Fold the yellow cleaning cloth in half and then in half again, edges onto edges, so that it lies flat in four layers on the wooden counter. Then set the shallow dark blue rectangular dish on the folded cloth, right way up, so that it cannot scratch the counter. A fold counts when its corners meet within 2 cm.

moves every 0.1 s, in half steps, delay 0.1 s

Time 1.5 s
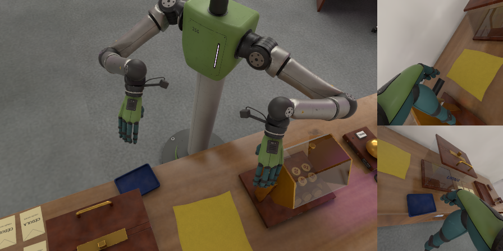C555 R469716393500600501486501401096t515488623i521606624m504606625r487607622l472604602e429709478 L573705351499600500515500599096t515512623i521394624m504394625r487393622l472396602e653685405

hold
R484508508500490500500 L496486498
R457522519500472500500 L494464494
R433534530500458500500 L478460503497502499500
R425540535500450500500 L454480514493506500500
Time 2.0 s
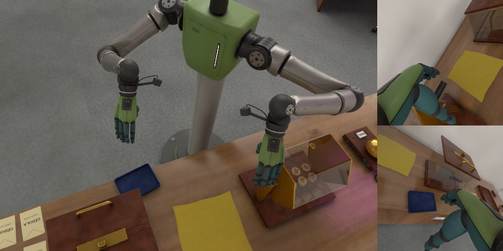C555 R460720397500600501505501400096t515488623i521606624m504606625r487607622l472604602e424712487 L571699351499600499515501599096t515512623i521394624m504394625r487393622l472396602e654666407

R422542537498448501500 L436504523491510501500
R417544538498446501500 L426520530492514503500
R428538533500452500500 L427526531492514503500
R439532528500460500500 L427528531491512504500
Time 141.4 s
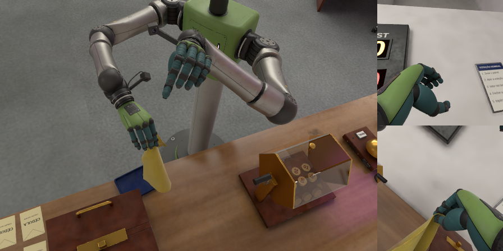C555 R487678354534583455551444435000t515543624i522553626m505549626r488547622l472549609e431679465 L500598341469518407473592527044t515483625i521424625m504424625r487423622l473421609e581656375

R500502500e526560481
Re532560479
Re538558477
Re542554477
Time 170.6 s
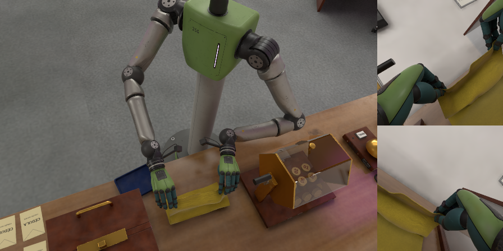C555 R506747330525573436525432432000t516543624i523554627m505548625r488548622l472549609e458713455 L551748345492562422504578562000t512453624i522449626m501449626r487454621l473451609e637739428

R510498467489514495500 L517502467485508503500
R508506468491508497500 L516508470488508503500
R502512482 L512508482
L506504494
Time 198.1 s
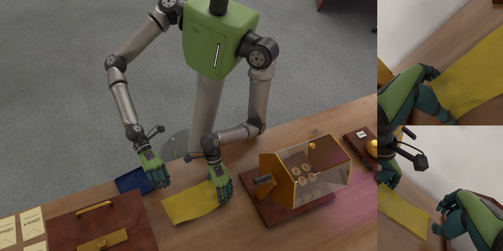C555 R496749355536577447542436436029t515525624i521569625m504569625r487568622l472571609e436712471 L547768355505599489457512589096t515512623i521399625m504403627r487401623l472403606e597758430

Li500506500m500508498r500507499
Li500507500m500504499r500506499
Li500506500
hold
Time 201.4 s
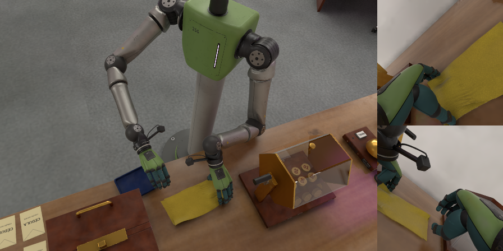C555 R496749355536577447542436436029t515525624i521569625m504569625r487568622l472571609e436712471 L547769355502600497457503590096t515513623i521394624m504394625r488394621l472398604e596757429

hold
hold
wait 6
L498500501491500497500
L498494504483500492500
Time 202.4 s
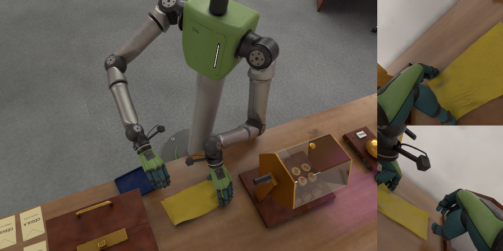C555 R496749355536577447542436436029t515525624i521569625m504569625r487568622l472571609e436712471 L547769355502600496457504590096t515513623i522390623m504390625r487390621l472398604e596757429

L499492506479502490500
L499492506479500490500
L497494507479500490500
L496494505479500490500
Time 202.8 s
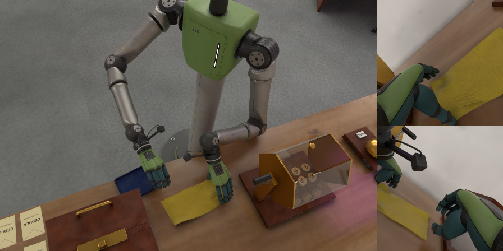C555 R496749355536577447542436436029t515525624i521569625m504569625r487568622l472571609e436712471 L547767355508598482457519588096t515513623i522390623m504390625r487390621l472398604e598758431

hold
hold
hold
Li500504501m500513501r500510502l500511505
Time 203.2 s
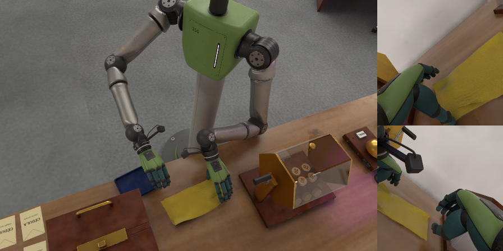C555 R496749355536577447542436436029t515525624i521569625m504569625r487568622l472571609e436712471 L547766356511596476458526587096t514513623i522390623m504390625r487390621l472398604e599758431

Li500513504m500519502r500519504l496510505
Li501519505m500519501r499519503
Li500519503m500518499r500519501l498502501
Li500519502m500517499r500519500
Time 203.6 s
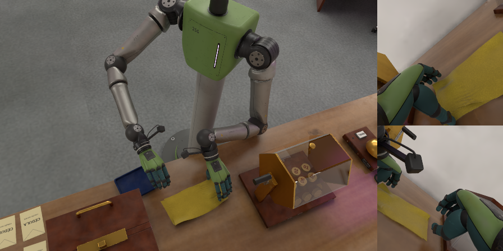C555 R496749355536577447542436436029t515525624i521569625m504569625r487568622l472571609e436712471 L547766356511596476458526587086t514513623i522410628m504414627r486413624l469408609e599758431

Li499516500m500515499r501518498l500501500
Li499513499m500513499r501513497
Li500508498l500502500
Li500507498l501505501
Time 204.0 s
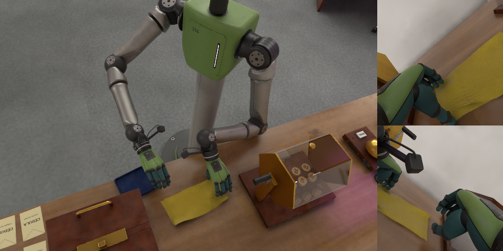C555 R496749355536577447542436436029t515525624i521569625m504569625r487568622l472571609e436712471 L547766356511596476458526587068t514513623i521428627m504431625r488432622l469410609e599758431

Ll502506501
Li500503499l502506501
Ll501505500
Ll501504500
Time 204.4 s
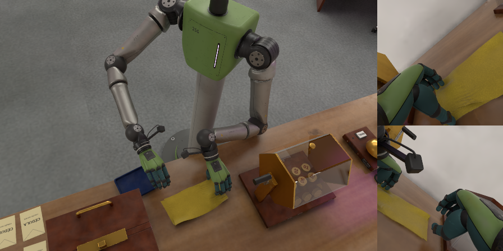C555 R496749355536577447542436436029t515525624i521569625m504569625r487568622l472571609e436712471 L547766356511596476458526587065t515513623i521433625m504432625r488432621l471418610e599758431

L502506499503500501500l501504500
L502508496509500503500l501504499
L504510495511500505500
L502510496511500505500
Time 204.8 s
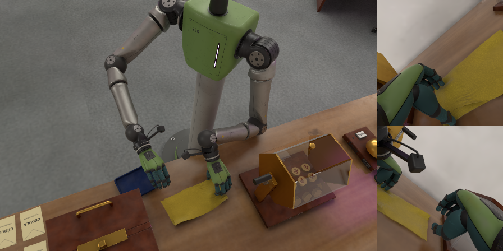C555 R496749355536577447542436436029t515525624i521569625m504569625r487568622l472571609e436712471 L547767355508598482458520588065t515513623i521433625m504432625r488432621l472423609e598758431

L502510496511500505500
L502510496511500505500
L501508497507500503500
hold
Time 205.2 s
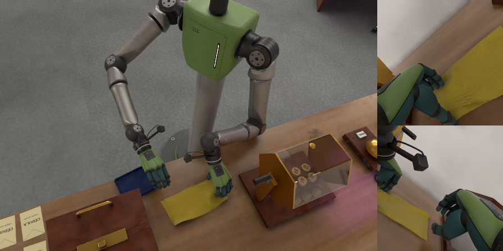C555 R496749355536577447542436436029t515525624i521569625m504569625r487568622l472571609e436712471 L547768355505599490457511590065t515513623i521433625m504432625r488432621l472423609e597758430

hold
hold
Li500508500m500509501r499509501l500513500
hold
Li500508500m500510500r500510500
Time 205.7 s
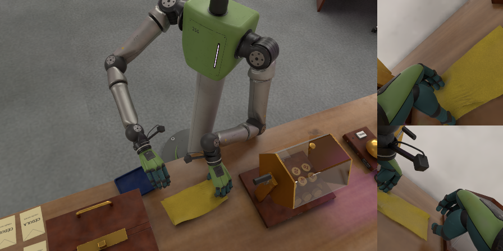C555 R496749355536577447542436436029t515525624i521569625m504569625r487568622l472571609e436712471 L547768355505599490457511590059t514513623i521439625m504439626r487439622l472434609e597758430

Li500508499m500507499r501506499
Li500505500m500504499
hold
hold
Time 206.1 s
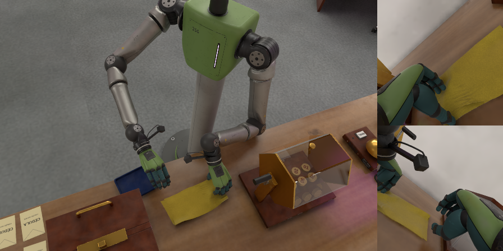C555 R496749355536577447542436436029t515525624i521569625m504569625r487568622l472571609e436712471 L547768355505599490457511590052t514513623i521445625m504446625r488445621l472436609e597758430

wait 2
R509510485504498502500 L501496502492500496500
R518520469506496506500 L499488503486500493500
R525524462508494504500 L500488500483500492500
R523526463508494504500 L499492498486500493500
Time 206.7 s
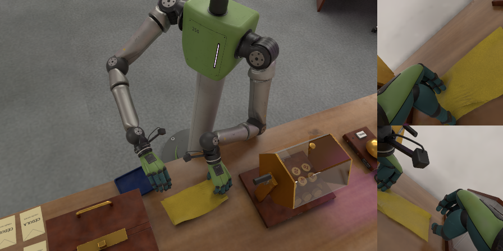C555 R499752350535579450545439435029t515525624i521569625m504569625r487568622l472571609e442712465 L547767355508598484458518589052t515513623i521445625m504446625r488445621l472436609e598758431

R518526469506494506500 L499502498
R510516482505496504500 L502506499497500499500
R503506493
hold
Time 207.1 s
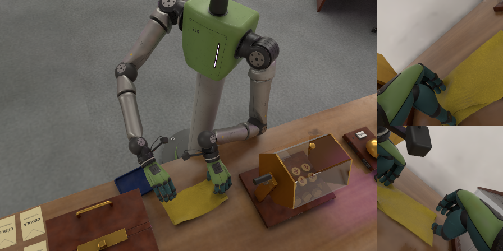C555 R502756345535582455549443434029t515525624i521569625m504569625r487568622l472571609e449712460 L547766355510597479458524588052t515513623i521445625m504446625r488445621l472436609e598758431

hold
R504512492504498502500 L500502500
R508524487506494506500 L501502502500500500500
R512528485507494507500 L501504502
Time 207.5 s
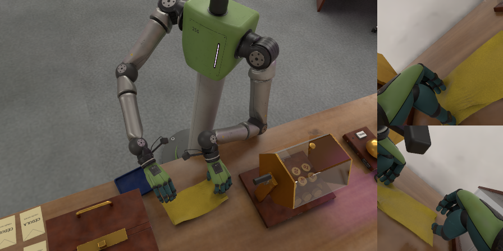C555 R502758344534584457551445434029t515525624i521569625m504569625r487568622l472571609e452713458 L547766355510597479458523588052t515513623i521445625m504446625r488445621l472436609e598758431

R508526487507496507500
R506520491 L501504502
R504516495 L501504502
R500510500
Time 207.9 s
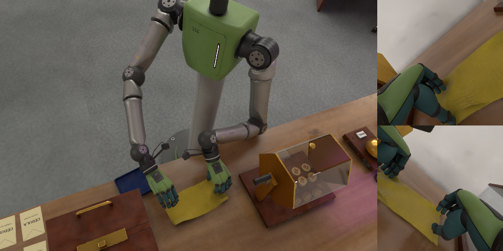C555 R504763342532586461555450433029t515525624i521569625m504569625r487568622l472571609e459713455 L547766355510597479458523588052t516512623i521445625m504446625r488445621l472436609e598758431

R500504500
hold
hold
hold
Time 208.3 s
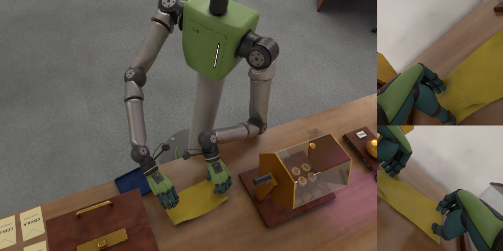C555 R504764342532586461555449433029t515525624i521569625m504569625r487568622l472571609e459714455 L547766355509597479458523588051t516512623i521445625m504446625r488445621l472436609e598758431

R499502498
R499504498
R500506500
R500506500
R500506500
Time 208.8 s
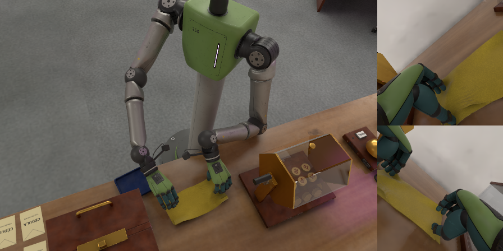C555 R504765342532586461555449433029t515525624i521569625m504569625r487568622l472571609e460714455 L547766355509597479458523588051t516512623i521445625m504446625r488445621l472436609e598758431

R500506500
R500506500
R500506500
R500506500
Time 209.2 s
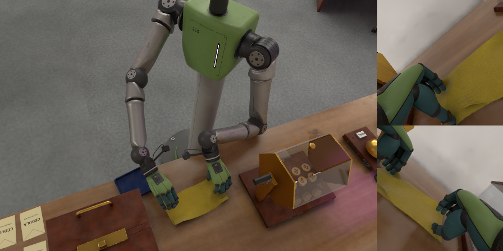C555 R504766342532586461555449433029t515525624i521569625m504569625r487568622l472571609e461715455 L547766355509597479458523588051t516512623i521445625m504446625r488445621l472436609e598758431

R500506500
R500506500
R500506500
R500500500t500500501 L500500500500500500500
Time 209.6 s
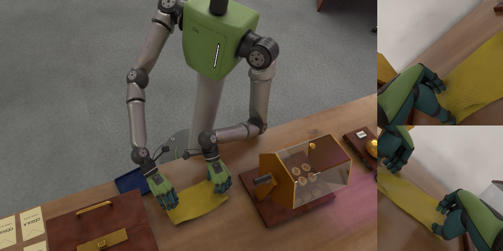C555 R504768342532586461555449433028t515526624i521569625m504569625r487568622l472571609e461715455 L547766355509597479458523588051t516512623i521445625m504446625r488445621l472436609e598758431

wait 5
Rt500498500
R500500500
hold
hold
hold
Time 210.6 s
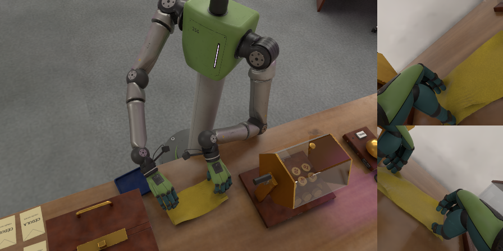C555 R504767342532586461555449433028t515525624i521569625m504569625r487568622l472571609e461715455 L547767355509597479458523588051t515512623i521445625m504446625r488445621l472436609e598758431

L500504500
L500506500
R497502499
R493502497t501498500
R492500496
R491500494
R491500494t499498500
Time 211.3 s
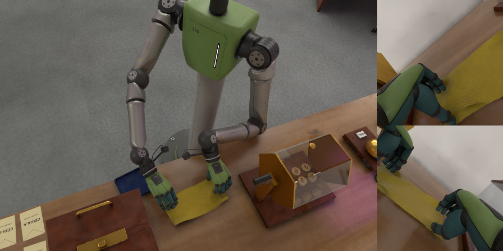C555 R503767341532586461555449433028t516525624i521569625m504569625r487568622l472571609e462715454 L547767355509597479458523588051t515512623i521445625m504446625r488445621l472436609e598758431

R492502496
Rt498499500
hold
hold
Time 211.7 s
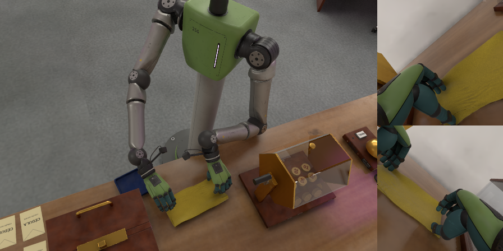C555 R501767341532586461555449433028t516525624i521569625m504569625r487568622l472571609e463715454 L547767355509597479458523588051t515512623i521445625m504446625r488445621l472436609e598758431

R496502498t498498501
R492502496
R492502496
R492502496501498502500
R489502495t497497500
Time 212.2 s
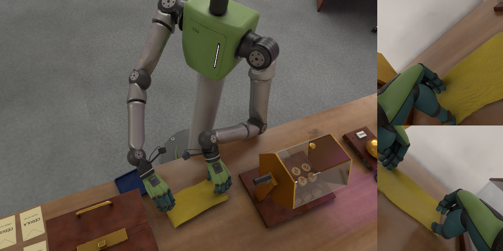C555 R500767340532586461555450433027t516527624i521569625m504569625r487568622l472571609e465714452 L547767355509597479458523588051t516512623i521445625m504446625r488445621l472436609e598758431

R492502496500500500500
Rt497496500
hold
hold
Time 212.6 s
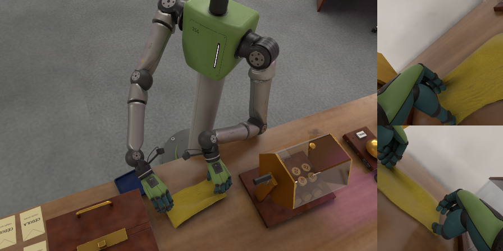C555 R499767339532587461555450433028t515526624i521569625m504569625r487568622l472571609e466714452 L547767355509597479458523588051t515512623i521445625m504446625r488445621l472436609e598758431

hold
R497494499
R498484501
R496468505t500498500
R494456513500500500500t502501500
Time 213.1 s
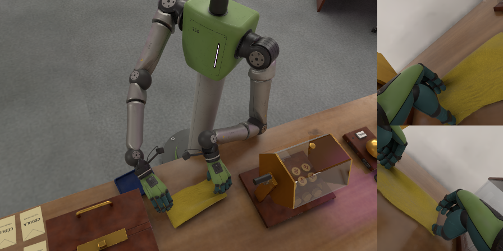C555 R499765339532587461555450433031t513523624i521569625m504569625r487568622l472571609e461713453 L547767355509597479458522588051t515512623i521445625m504446625r488445621l472436609e598758431

R484450530503504501500t502502500
R484460537504504502500
R491480523e458474516
Rt500501500
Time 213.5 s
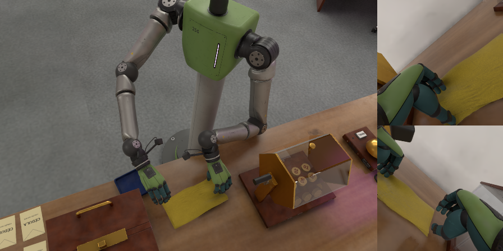C555 R495756346529588462554452431029t515524624i521569625m504569625r487568622l472571609e447707458 L547767355509597479458523588051t515512623i521445625m504446625r488445621l472436609e598758431

hold
hold
R500500500 L500500500500500500500
hold
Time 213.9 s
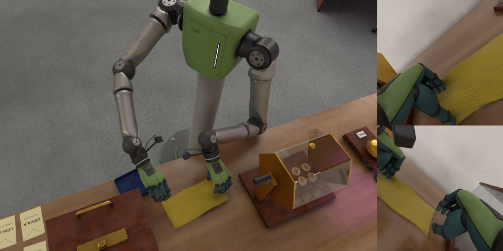C555 R496756346530588462555452431029t515525624i521569625m504569625r487568622l472571609e447707458 L547767355509597480458522588051t515512623i521445625m504446625r488445621l472436609e598758431

hold
hold
hold
R488480522501502502500 L500492500t499477502i500482501m500480501r500480501l500485501
R478462546505504504500 L500482500t500469499i500478500m500474500r500473500l499481501
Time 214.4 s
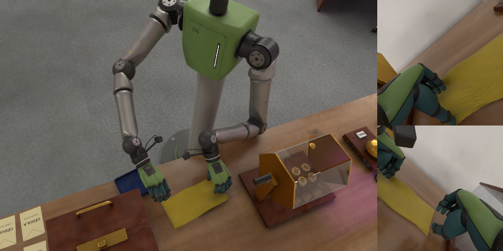C555 R496756346530588463554452431029t515525624i521569625m504569625r487568622l472571609e444705460 L547766355509598480458522588051t515511623i521445625m504445625r488444622l472436609e598758431

R470452560505506504500 L496472498500502500500t500475499i500479500l500483500
R470454563507506503500 L492470496500506500500t500495499i500486499m500488499r500489499l501491499
R456460565508506504500e440408540 L489478495503514501500t500505501
R444468564509504506500e449418546 L488488493507524500500
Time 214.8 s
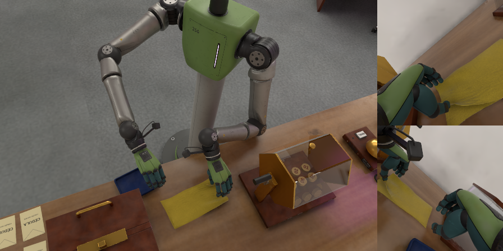C555 R488746360525590465552457426029t515525624i521569625m504569625r487568622l472571609e428686468 L546761354508598480461522589051t515485624i521419625m504418625r488417622l473415609e597757429

R433476561511504505500e455440551 L486492490510528501500
R426482558511504505500e458456556 L482492490508530502500
R424484560511502505500e462462559 L482492490508530502500
R424484560512502507500e465466559 L482494490508530502500
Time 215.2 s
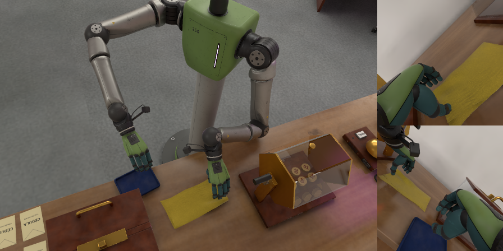C555 R473741373520594470551465422029t515525624i521569625m504569625r487568622l472571609e419675480 L542759353504599485481516597057t515489625i521417625m504417625r487417621l473414609e600755425

R423482558510504508500 L481494489508530502500
R428484557510504508500 L482494490508528502500
R439486550509504506500 L485494491508526502500
R452490536507502503500 L487496492506522501500
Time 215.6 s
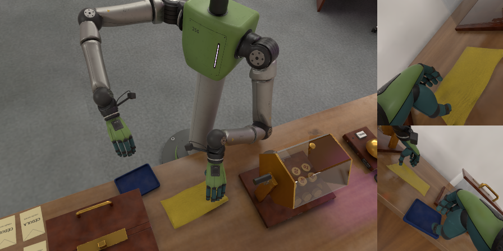C555 R456738386514596477551473418029t515525624i521569625m504569625r487568622l472571609e413669493 L538758351500600491503509600057t515489625i521417625m504417625r487417621l473414609e602753421

R471494522 L491498494503514501500
R490500507503500501500
hold
hold
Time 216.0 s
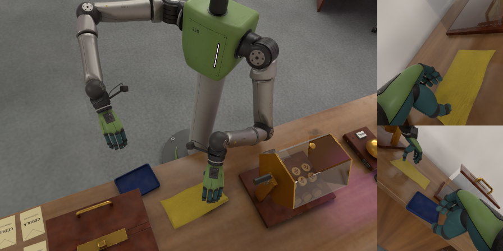C555 R451737390513597479551476417029t515525624i521569625m504569625r487568622l472571609e412669497 L537757350499600493511507599057t515489625i521417625m504417625r487417621l473414609e602752420

L507506514500486500500t500496500i500503500m500503500r500503500l500503500
L513512527503474501500t500490500i500509500m500508500r500508500l500508500
L516514535503470501500t500487500i500512500m500512500r500512500l500512500
R500500500 L516514532500470500500t500489500i500512500m500512500r500512500l499511500
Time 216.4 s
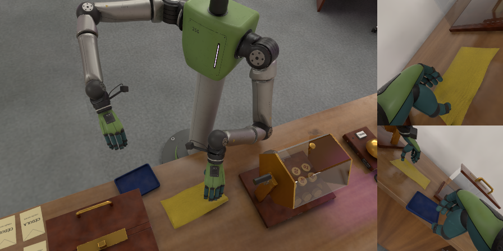C555 R451737390513597479551476417029t515525624i521569625m504569625r487568622l472571609e412669496 L539759354500600494499506600045t515483625i521423625m504422625r487422622l473420609e600755424

L516514532500470500500t500496499i500503500m500501500r500506500l500505500e491512523
L516514532502468499500t501482495i499509498m500505499r500504500l500504500e489510519
L515514531502468499500t500498500i500502500m500503500l500502500
L514516529502472499500t501489497i500507499m500505499r500501500
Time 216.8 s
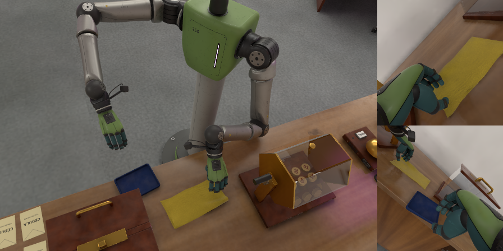C555 R451737390513597479551476417029t515525624i521569625m504569625r487568622l472571609e412669496 L542762361501600494475506597020t516468622i521434624m504431625r487432622l473429609e598757430

L509516521502480499500t499507502i500498501m500501500
L506516513502488499500
L503518508500492500500m500499501
L502518506500494500500
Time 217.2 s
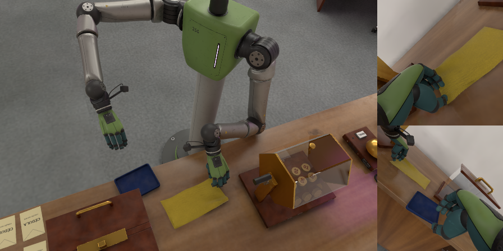C555 R451737390513597479551476417029t515525624i521569625m504569625r487568622l472571609e412669496 L544765365502600495462505592024t515472624i521433625m504433625r487432622l472430609e597759433

hold
L500502500
hold
hold
L498502494
